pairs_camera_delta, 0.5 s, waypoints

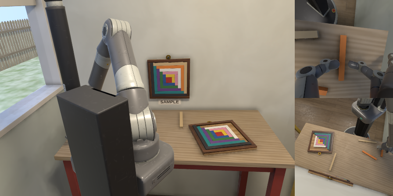R -317 233 1240, -10 95 28, -99 -12 7, 22, tips 0 -24 158, 30 124 157, 0 21 160, -30 124 157. Base. Camera 1573, -6 -91 -40

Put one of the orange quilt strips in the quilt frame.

position x=+1 y=+22 z=+9 rotation rx=-0.1 ry=-0.2 rz=+0.6 grip=-1 thumb thumb_x=+0 thumb_y=+1 thumb_z=+0 index index_x=+0 index_y=+0 index_z=+0 middle middle_x=+0 middle_y=-1 middle_z=+0 ring ring_x=+0 ring_y=+0 ring_z=+0 | base forward=+0 left=+0 turn_left=+0.0
